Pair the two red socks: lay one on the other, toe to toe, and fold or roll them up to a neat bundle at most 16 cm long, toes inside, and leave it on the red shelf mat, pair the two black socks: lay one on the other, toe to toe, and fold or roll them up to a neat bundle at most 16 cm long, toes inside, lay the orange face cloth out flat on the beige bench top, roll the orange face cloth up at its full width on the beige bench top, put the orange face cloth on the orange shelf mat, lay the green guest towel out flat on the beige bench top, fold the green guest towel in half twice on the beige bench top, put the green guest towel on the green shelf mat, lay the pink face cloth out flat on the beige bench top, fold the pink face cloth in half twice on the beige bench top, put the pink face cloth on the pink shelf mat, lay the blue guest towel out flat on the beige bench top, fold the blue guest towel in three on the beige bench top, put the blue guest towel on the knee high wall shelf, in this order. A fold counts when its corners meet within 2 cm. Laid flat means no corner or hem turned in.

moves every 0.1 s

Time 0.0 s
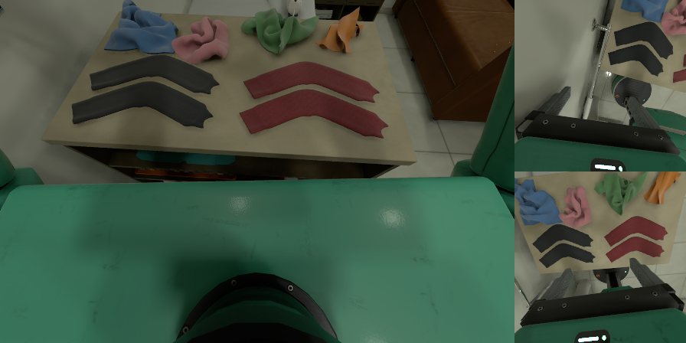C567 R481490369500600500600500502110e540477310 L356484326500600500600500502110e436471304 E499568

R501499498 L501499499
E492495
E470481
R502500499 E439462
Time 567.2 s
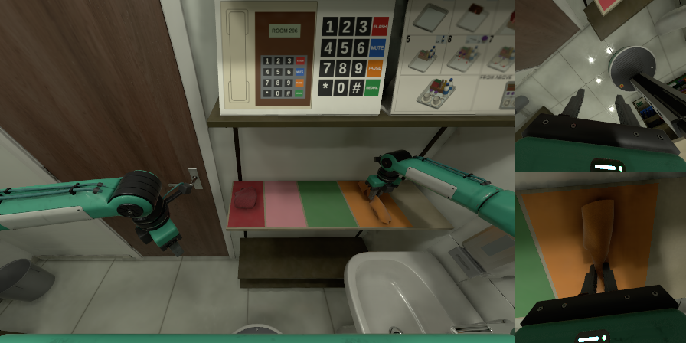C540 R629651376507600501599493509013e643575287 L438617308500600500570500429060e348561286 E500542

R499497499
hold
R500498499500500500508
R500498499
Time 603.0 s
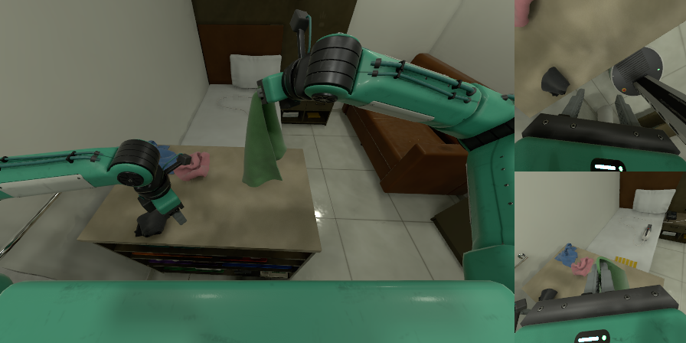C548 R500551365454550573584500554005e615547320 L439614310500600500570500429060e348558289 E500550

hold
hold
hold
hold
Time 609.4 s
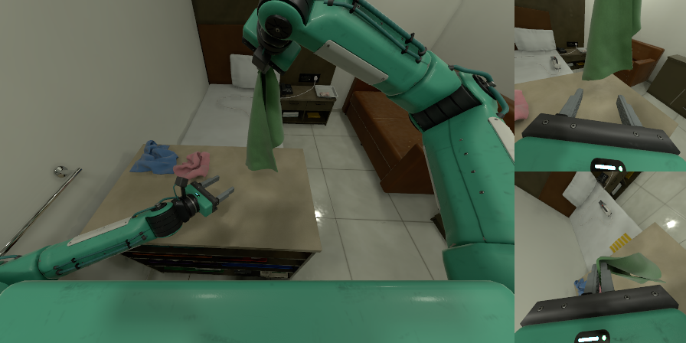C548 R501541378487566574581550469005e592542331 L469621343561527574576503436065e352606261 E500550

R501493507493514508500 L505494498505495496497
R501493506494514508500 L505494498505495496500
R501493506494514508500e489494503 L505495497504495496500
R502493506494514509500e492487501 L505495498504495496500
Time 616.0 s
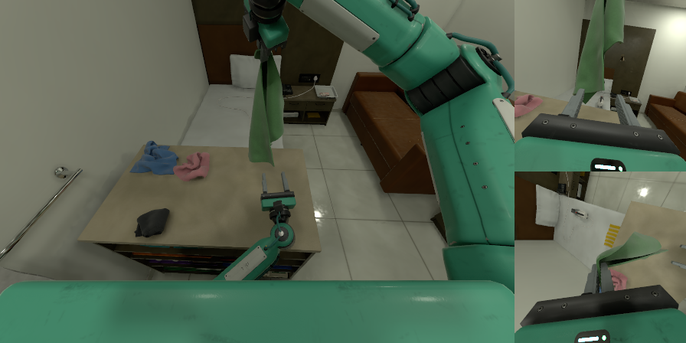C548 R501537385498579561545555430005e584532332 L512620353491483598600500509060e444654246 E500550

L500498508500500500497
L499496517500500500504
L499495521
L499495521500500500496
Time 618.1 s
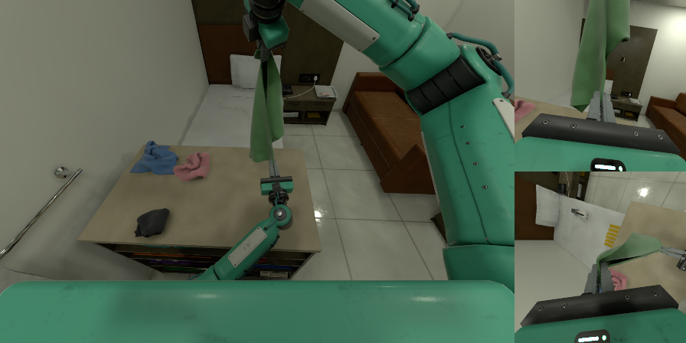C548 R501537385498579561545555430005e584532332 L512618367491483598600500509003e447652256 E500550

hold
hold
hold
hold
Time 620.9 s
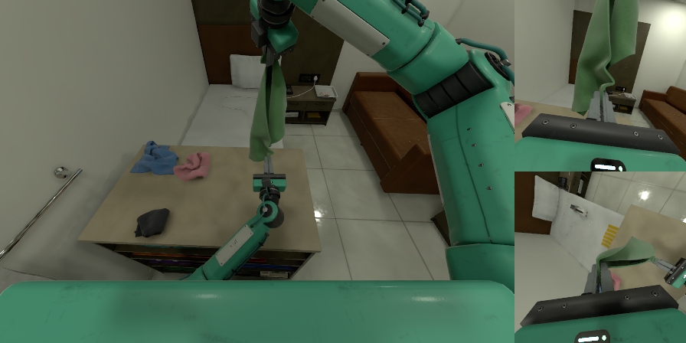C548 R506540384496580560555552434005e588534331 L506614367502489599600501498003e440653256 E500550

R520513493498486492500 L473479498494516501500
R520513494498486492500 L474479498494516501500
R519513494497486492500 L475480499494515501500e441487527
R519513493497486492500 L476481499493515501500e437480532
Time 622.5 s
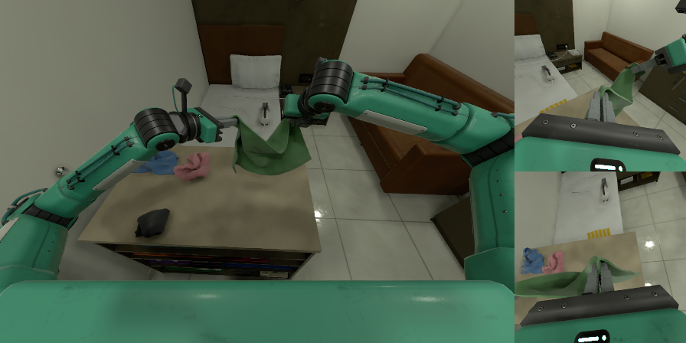C548 R525579372485575564599513509005e621555316 L480572367568535564567502426003e367596298 E500550

R502529491507485493500 L495471499494512506500
R501526491507486493500e513511489 L496471499494512506500
R501523492506487493515 L497472498493511506500
R500517494505490496513 L499474498495509505500
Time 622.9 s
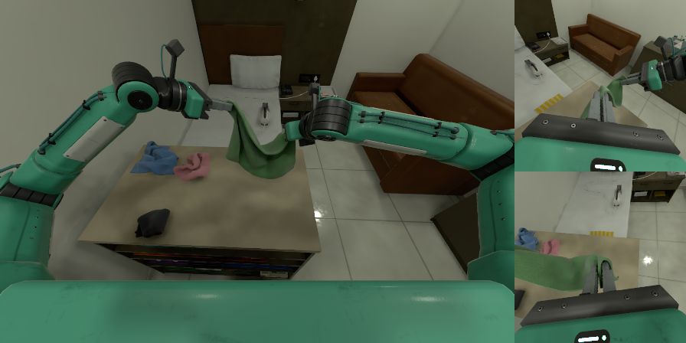C548 R525591369479571568596501529019e626560312 L478560367574547548554500416003e365582304 E500550

R500512496504494499526 L501476498497506504500
R499506497503497501500 L502477498498505503500
R499503497502498501529 L503478498498504503500
R499502497502497501500 L503479499498504503500
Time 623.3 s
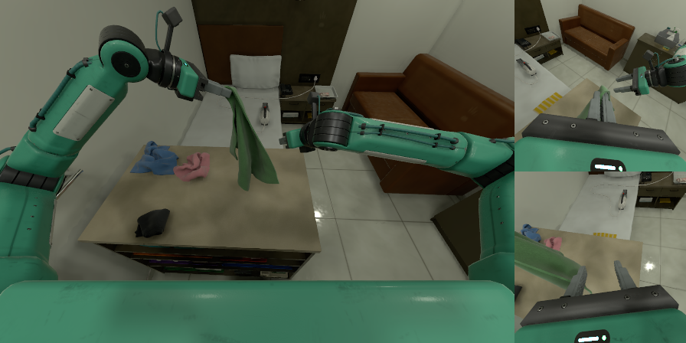C548 R525594369475568569594500534053e628563309 L479551366574552541548500412003e368575309 E500550

R499502497503497501517 L503479499498504504500
R499502497503497501500 L504479499498505504500
R498502497503497501500 L504480498499504503500
L502487498
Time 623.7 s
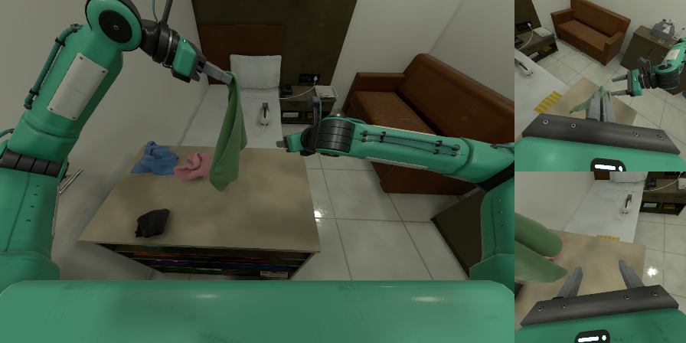C548 R524595368471565571593500538070e630565307 L480543366574557536543500410003e372568315 E500550

L500495498500501500500
hold
hold
L500499499
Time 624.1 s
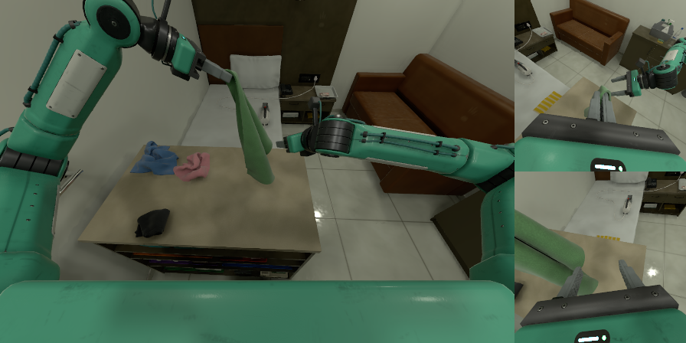C548 R524595368471564571592500538070e630565307 L480542366574557535543500410003e373567315 E500550

hold
hold
R500499500
hold
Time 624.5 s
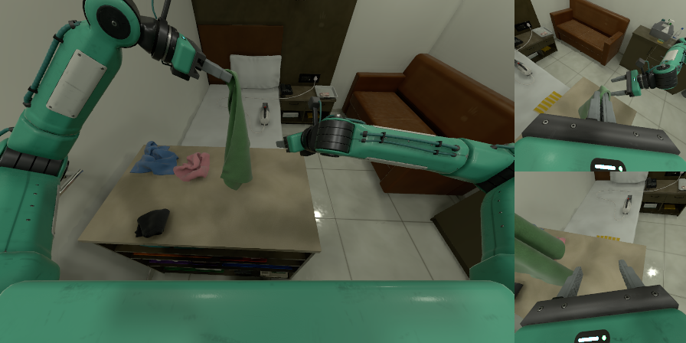C548 R524595368471564571593500538070e630565307 L480542366574557535543500410003e372567315 E500550

hold
hold
hold
hold
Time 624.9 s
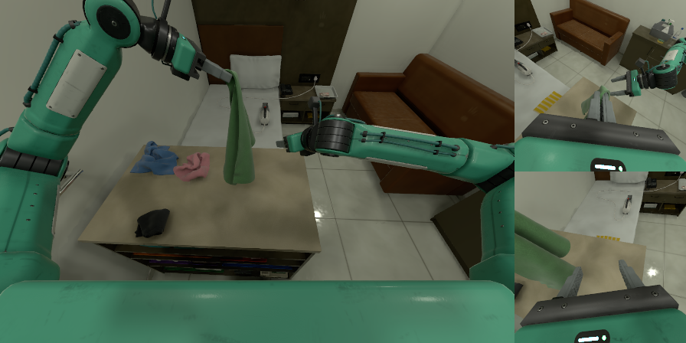C548 R524595368471564571592500538070e630565307 L480542366574557535543500410003e373567315 E500550

hold
hold
hold
hold
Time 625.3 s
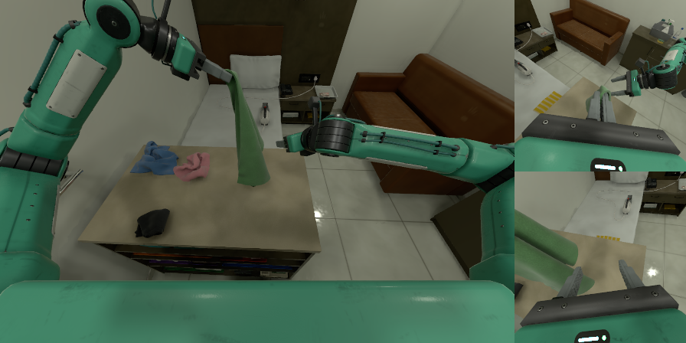C548 R524595368471564571592500538070e630565307 L480542366574557535543500410003e372567315 E500550

hold
R504514488504495503503 L503485501498502504500
R508530476508490506495 L505472504497504507500
R512536470510489507500 L509466503497505508500
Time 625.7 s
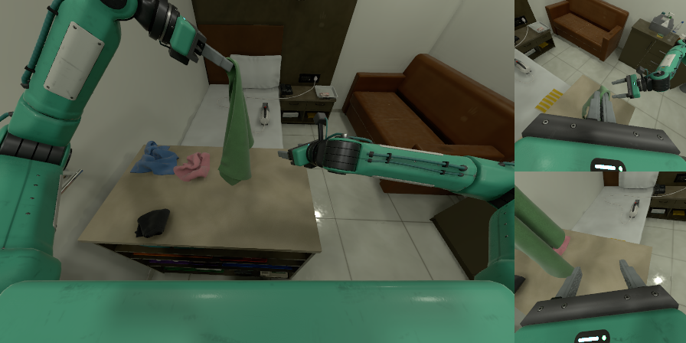C548 R526603362461557572589501546065e636571300 L481535368572563530539500408003e377561319 E500550

R511534469510489507490e526522458 L509467503497505508500
R508533470510488506500 L507467504497505508500
R508533471510488506497 L505468504498504508500
R508533472510488506500 L504468504498504508500e525462510
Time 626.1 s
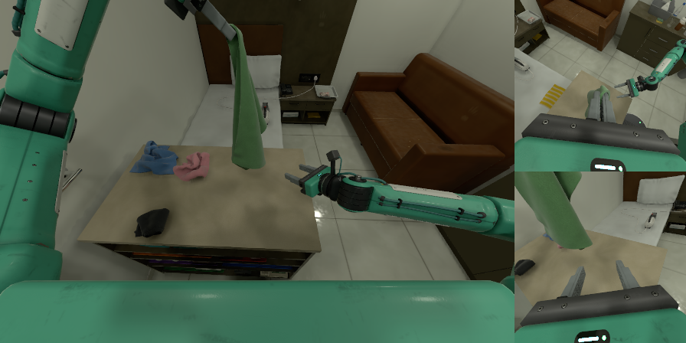C548 R530617350444542572579501561060e646579281 L484521370565572523533500406003e387547325 E500550

R507532473509489506500 L504470503497504508500
R504520482506493504500 L503480501498503505500
R502507493
hold
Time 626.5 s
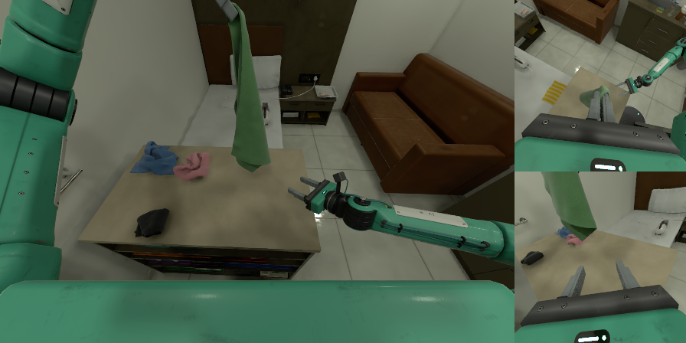C548 R531625344436534569574500568060e648585269 L485514371561577519530500404003e393537328 E500550

hold
hold
hold
R499498498
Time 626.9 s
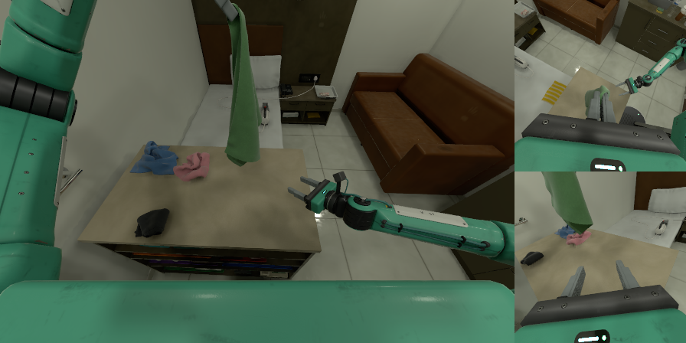C548 R531625344437534569574500567060e649585269 L485515371561577519530500405003e394537327 E500550

L499499498
L498499498
hold
hold
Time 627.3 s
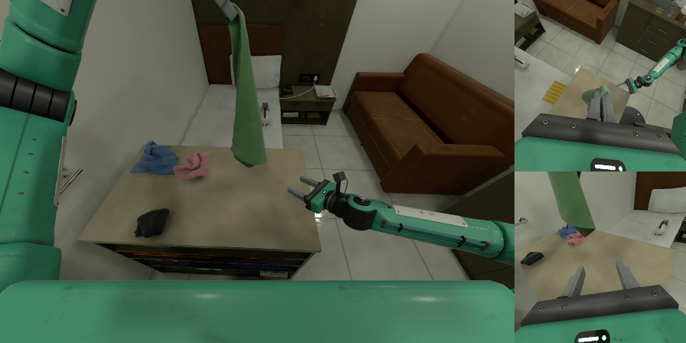C548 R531624344437534569574500567060e649585269 L485515371561577519530500405003e394537327 E500550

hold
hold
hold
hold
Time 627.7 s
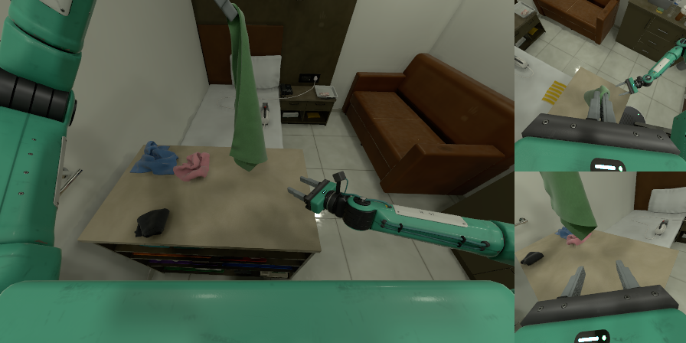C548 R531624344437534569574500567060e649585269 L485515371561577519530500405003e393537327 E500550

hold
hold
hold
hold
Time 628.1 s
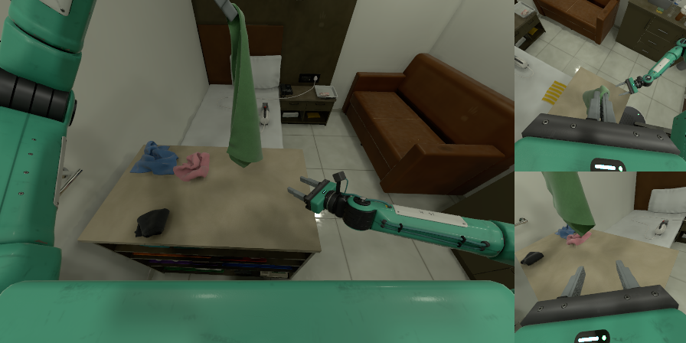C548 R531624344437534569574500567060e649585269 L485515371561577519530500405003e393537327 E500550

hold
hold
hold
hold
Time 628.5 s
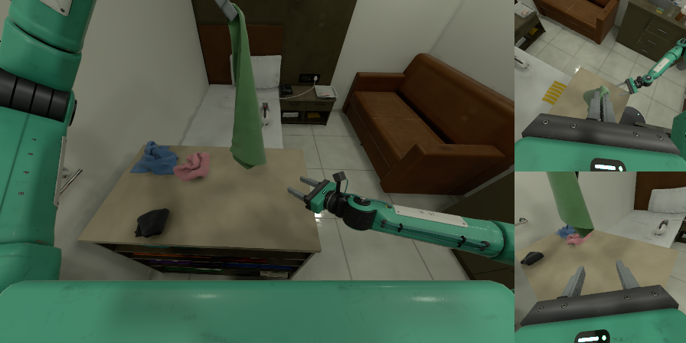C548 R531624344437534569574500567060e649585269 L485515371561577519530500405003e393537327 E500550

hold
hold
hold
hold
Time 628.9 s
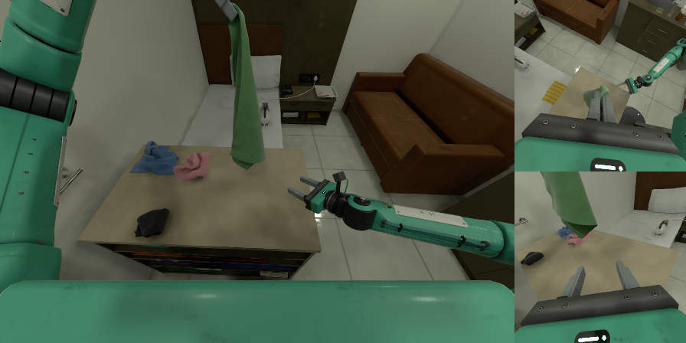C548 R531624344437534569574500567060e649585269 L485515371561577519530500405003e393537327 E500550

hold
hold
hold
hold
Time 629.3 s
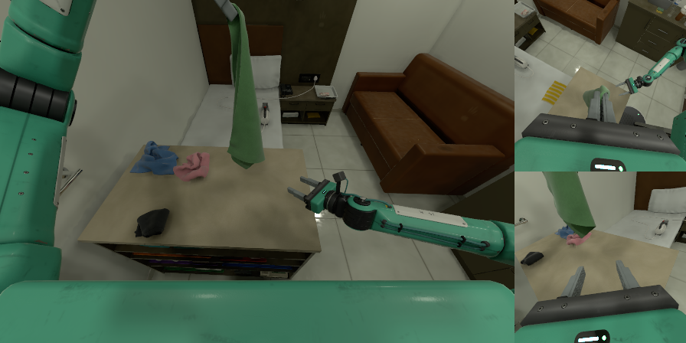C548 R531624344437534569574500567060e649585269 L485515371561577519530500405003e393537327 E500550

hold
hold
hold
hold
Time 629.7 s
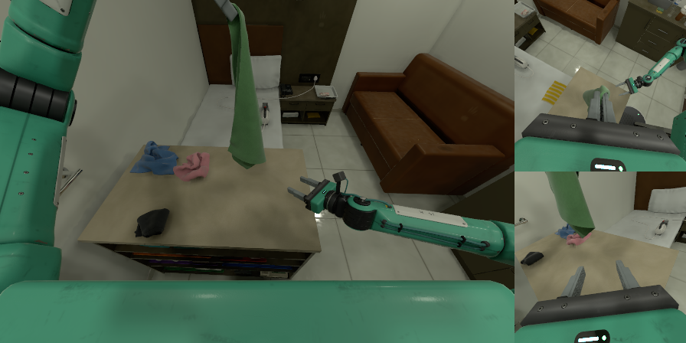C548 R531624344437534569574500567060e649585269 L485515371561577519530500405003e393537327 E500550

hold
hold
hold
hold
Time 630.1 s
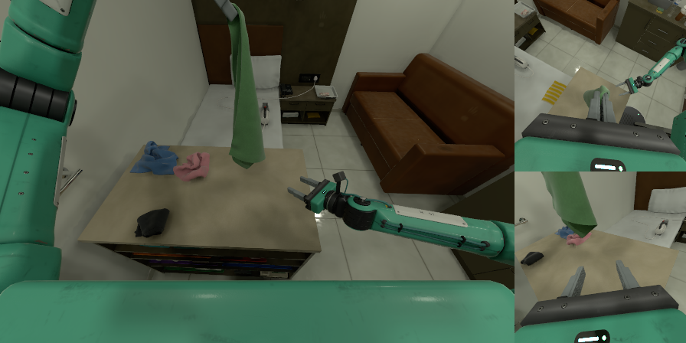C548 R531624344437534569574500567060e649585269 L485515371561577519530500405003e393537327 E500550

hold
hold
hold
hold
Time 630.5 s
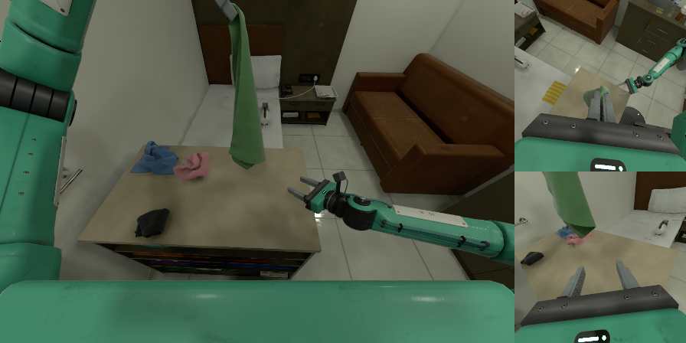C548 R531624344437534569574500567060e649585269 L485515371561577519530500405003e393537327 E500550

hold
hold
hold
hold
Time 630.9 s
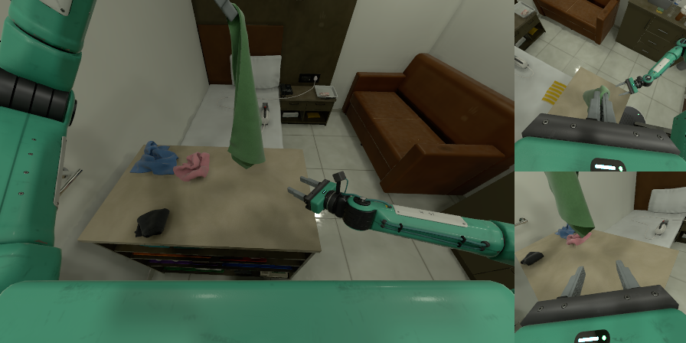C548 R531624344437534569574500567060e649585269 L485515371561577519530500405003e393537327 E500550

hold
hold
hold
hold
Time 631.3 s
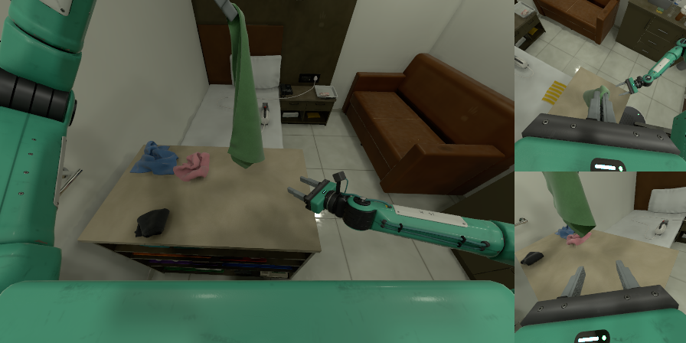C548 R531624344437534569574500567060e649585269 L485515371561577519530500405003e393537327 E500550

hold
hold
hold
hold
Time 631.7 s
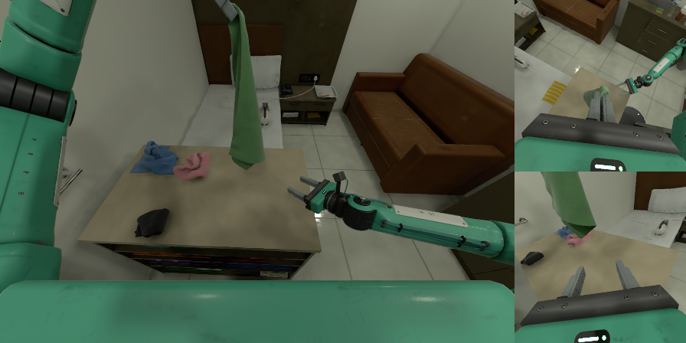C548 R531624344437534569574500567060e649585269 L485515371561577519530500405003e393537327 E500550

hold
hold
hold
hold
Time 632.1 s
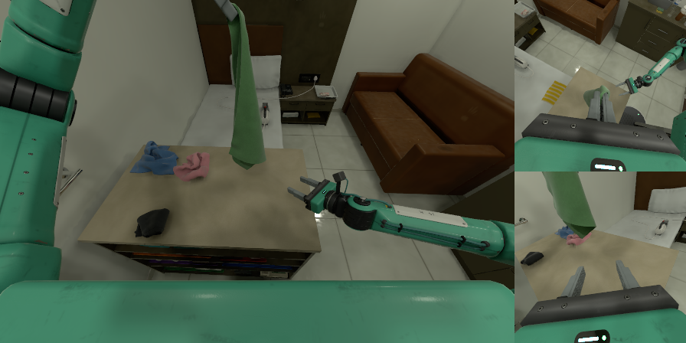C548 R531624344437534569574500567060e649585269 L485515371561577519530500405003e393537327 E500550

hold
hold
hold
hold
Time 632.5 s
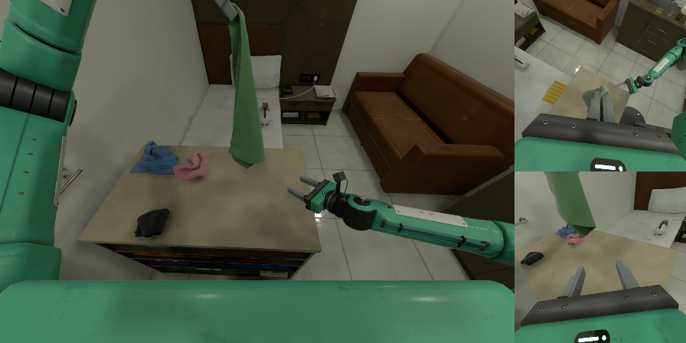C548 R531624344437534569574500567060e649585269 L485515371561577519530500405003e393537327 E500550

hold
hold
hold
hold
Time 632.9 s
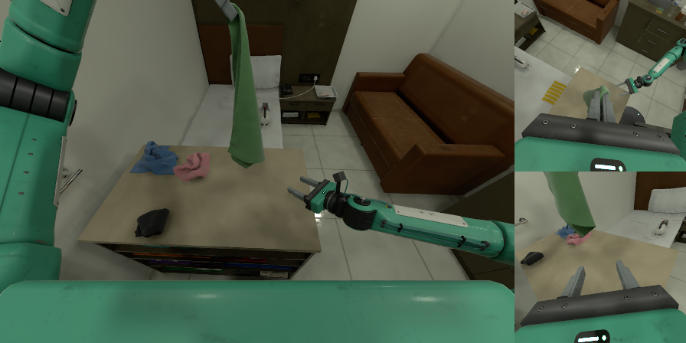C548 R531624344437534569574500567060e649585269 L485515371561577519530500405003e393537327 E500550

hold
hold
hold
hold
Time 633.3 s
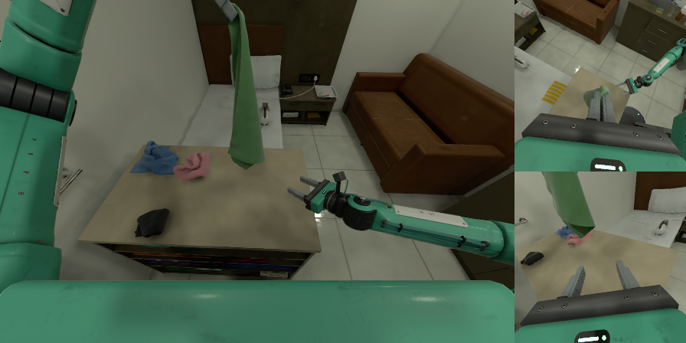C548 R531624344437534569574500567060e649585269 L485515371561577519530500405003e393537327 E500550

hold
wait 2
R498498498501501500500 L501501499499493499500
R496497498502503501500 L503502500498487498500
R496497497503503502500 L504502500497485498500
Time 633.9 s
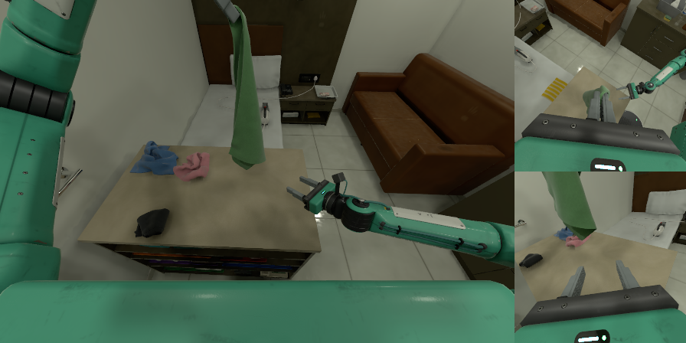C548 R530624344438532571575500566060e648586269 L486515371560576525541497409003e393537327 E500550

R496497497503503502500 L504503500497484498500
R497497498503503501500 L504504500497484498500
R496497498502503501500 L504503501497484498500
R495497497502503502500 L504503501497484498500
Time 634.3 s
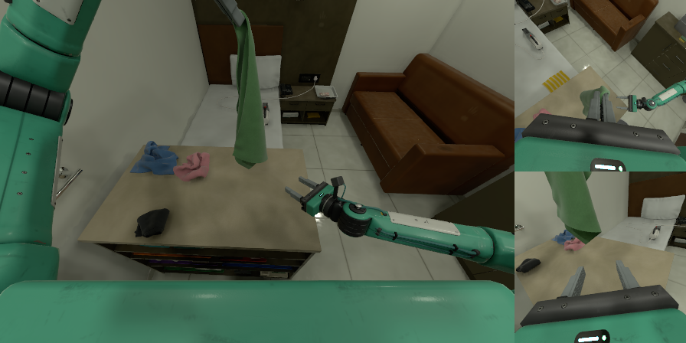C548 R529623343440528575578499562060e647590269 L488517372554576535562492422003e393536327 E500550

R495496497503503502500 L504503500497484498500
R496497497503504501500 L503503500497484498500
R496497498502504501500 L503503501497483498500e503493499
R496497498502503502500e496507503 L503503501497483498500e504492500
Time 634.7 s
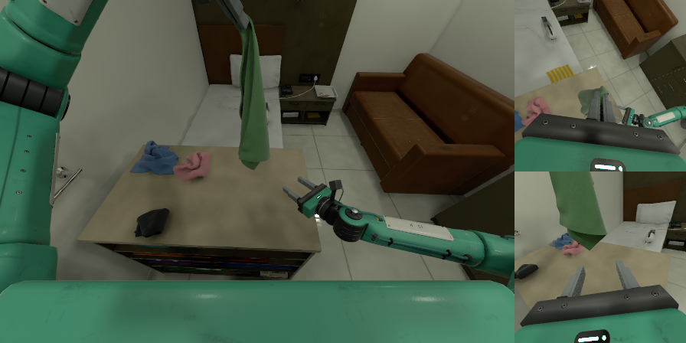C548 R527621343444524579581499558060e645594269 L490518373547577544579486440003e394533327 E500550

R496497498503503502500 L504503500497484498500e506493501
R496497497503503501500 L504503500497484498500
R496497497502503501500 L504504501497484498500
R496496498502503501500 L504502501497484497500
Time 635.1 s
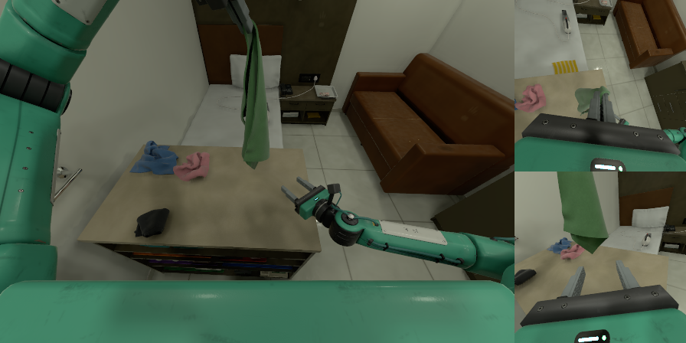C548 R526620342447520582584499554060e643598270 L492521374538578550590481461003e396530327 E500550

R496497498503503502500 L504503500497484498500
R495497497503503502500 L503503500497484498500
R496497497502503501500 L504503500497484498500
R496496498502503501500 L503503501496484498500
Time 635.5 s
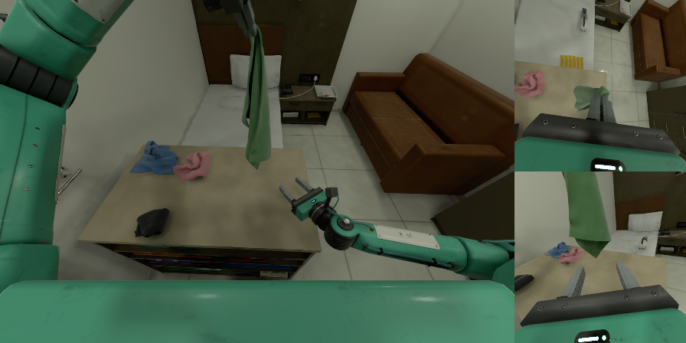C548 R525619341450516585586499551060e641602270 L494522375529579554596478482003e401527328 E500550

R496497498503503502500 L504503500497484498500
R496497497503503502500 L504503500497484498500
R496497497502503501500 L503503500497484498500
R495497497502503501500 L503503501497484498500e513492502
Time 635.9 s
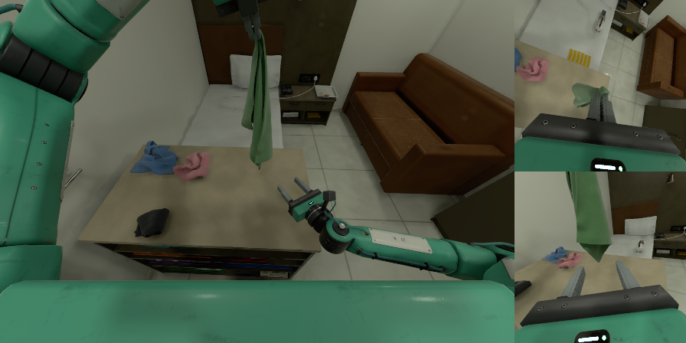C548 R523618341454512588589499546060e638606270 L496524376517581556596474509003e407525329 E500550

R495497498503503501500 L503503501497484498500e514491501
R495497498503503502500 L504503500497484498500e513487499
R496497497502503502500 L504503500497484498500e511483496
R496496497502503501500 L504503500497484498500e511480495
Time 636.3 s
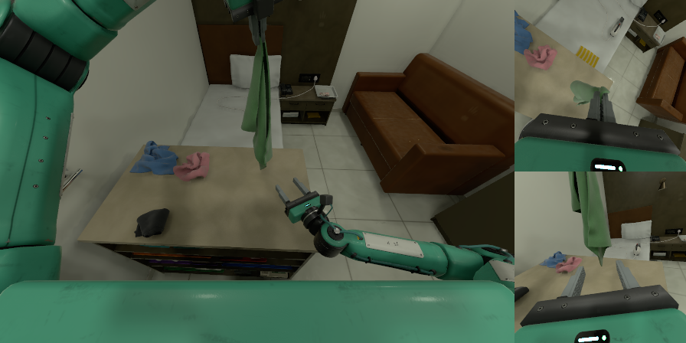C548 R521618340457508590590500543060e635611269 L498526377507583555591473530003e412519328 E500550

R495496497503503501500 L504503500497484498500e512481495
R496497498503503501500 L504502500497484498500e514486497
R496498498502503501500 L503503500497485498500e514489498
R497498498501502501500 L501502500498490499500e509493498
